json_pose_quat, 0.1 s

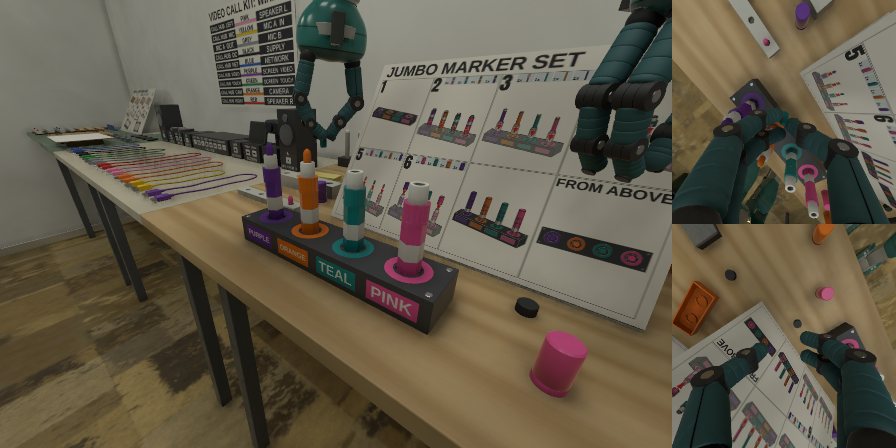R 496 18 168, 0 0 -100, -84 55 0, 35, tips 0 -27 146, 12 26 147, -12 26 147. L 488 344 168, -3 11 -99, 77 -63 -9, 0, tips 0 10 145, 12 -9 147, -12 -5 145. Base. Head 40 25. Camera 175 59 208, 70 58 -42, 64 -77 0
{"right": {"position": [0.496, 0.018, 0.168], "rotation": [0.001, -0.477, 0.879, -0.002], "gripper": 0.035, "thumb": [0.000, -0.027, 0.146], "index": [0.012, 0.026, 0.147], "middle": [-0.012, 0.026, 0.147]}, "left": {"position": [0.488, 0.344, 0.168], "rotation": [0.057, -0.904, -0.424, -0.011], "gripper": 0.000, "thumb": [0.000, 0.010, 0.145], "index": [0.012, -0.009, 0.147], "middle": [-0.012, -0.005, 0.145]}, "base": [0.000, 0.000, 0.000], "head": [0.697, 0.429]}

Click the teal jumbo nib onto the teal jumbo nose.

{"right": {"thumb": [0.000, -0.026, 0.146]}, "left": {"position": [0.467, 0.299, 0.178], "rotation": [0.056, -0.904, -0.423, -0.008], "thumb": [0.000, 0.006, 0.144], "index": [0.012, -0.002, 0.144]}, "head": [0.695, 0.429]}
